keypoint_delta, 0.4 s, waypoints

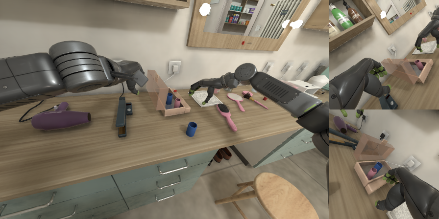R 199 293 491, -22 97 10, -77 -24 60, 65, tips 15 7 124, 21 87 125, 4 87 125, -12 87 122, -27 88 110. L -82 195 380, 14 87 48, -20 50 -84, 32, tips 15 -23 125, 21 -69 126, 4 -70 125, -12 -71 122, -28 -73 109. Camera 1179, 5 62 79, 100 -8 0

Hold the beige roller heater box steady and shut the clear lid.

R537512502499504517465488475t500496500i500503500m500503500r500503500l499505498 L510550568511486529510494500t500492499i500507499m500505500r500509500l500508500
